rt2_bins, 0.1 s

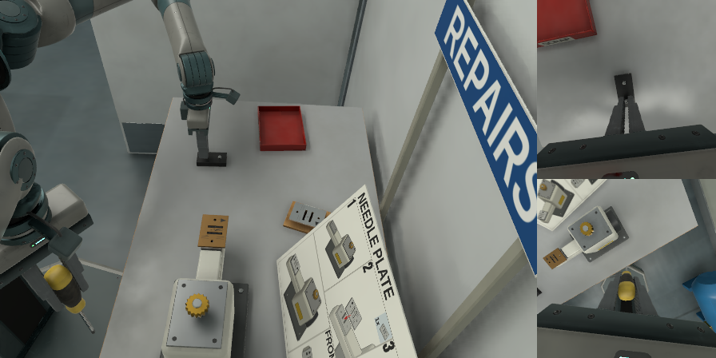R 397 -138 292, 0 0 -100, -42 -91 0, 29. L 371 411 37, 0 0 -100, 29 -96 0, 8. Base. Camera 724 -343 870, -15 64 -75, 96 27 4

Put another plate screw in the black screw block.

0 128 128 128 128 128 128 255 128 128 127 128 128 128 244 128 128 128
